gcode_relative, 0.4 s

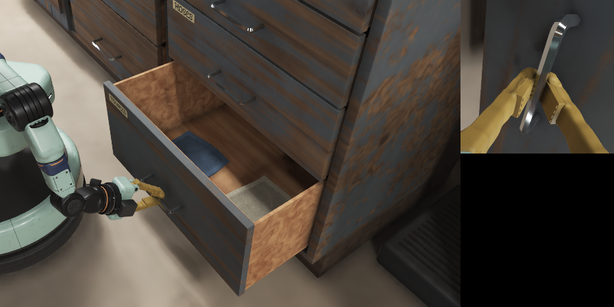R 432 -63 242, 64 59 -49, 34 35 87, 2. Camera 632 -808 1132, -4 72 -70, 99 11 6

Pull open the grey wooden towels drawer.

G91 G1 X-40.5 Y-40.3 Z0.0 A0.0 B0.0 C0.0 S0.0
